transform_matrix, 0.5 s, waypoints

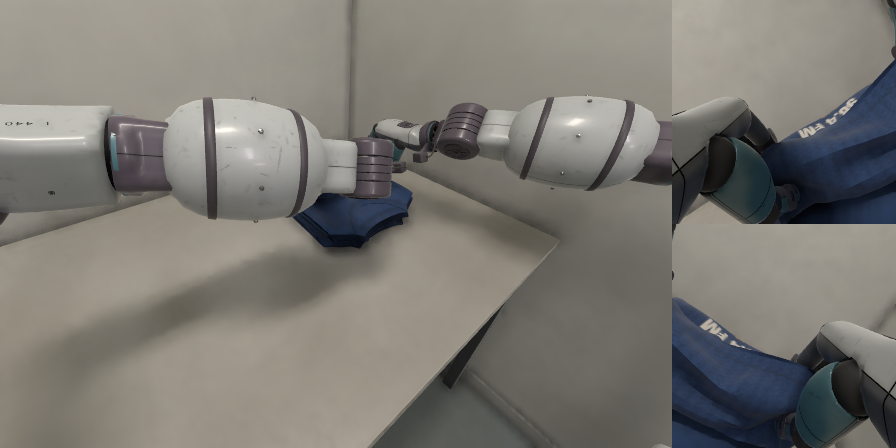R 806 -453 928, 49 9 -87, 85 15 50, 6, tips 16 46 151, 31 70 154, 6 75 156. L 772 -248 927, 49 7 -87, -86 -11 -50, 6, tips 25 -48 151, 29 -75 154, 6 -73 153. Base. Head -28 38. Camera 252 -41 1250, 70 -37 -62, -47 -88 0
right matrix: -0.174 0.854 0.490 0.806 0.985 0.151 0.086 -0.453 -0.001 0.497 -0.868 0.928; gripper: 0.006; thumb: 0.016 0.046 0.151; index: 0.031 0.070 0.154; middle: 0.006 0.075 0.156
left matrix: 0.132 -0.861 0.491 0.772 -0.991 -0.113 0.069 -0.248 -0.004 -0.496 -0.869 0.927; gripper: 0.006; thumb: 0.025 -0.048 0.151; index: 0.029 -0.075 0.154; middle: 0.006 -0.073 0.153
base: 0.000 0.000 0.000
head: -0.489 0.664

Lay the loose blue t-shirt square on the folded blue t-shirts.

right matrix: -0.173 0.854 0.491 0.798 0.985 0.150 0.086 -0.457 -0.001 0.498 -0.867 0.922; gripper: 0.000; thumb: 0.023 0.067 0.144; index: 0.030 0.056 0.148; middle: 0.006 0.065 0.151
left matrix: 0.132 -0.861 0.492 0.763 -0.991 -0.112 0.069 -0.253 -0.004 -0.497 -0.868 0.922; gripper: 0.000; thumb: 0.024 -0.063 0.145; index: 0.030 -0.061 0.149; middle: 0.006 -0.068 0.151
base: 0.000 0.000 0.001
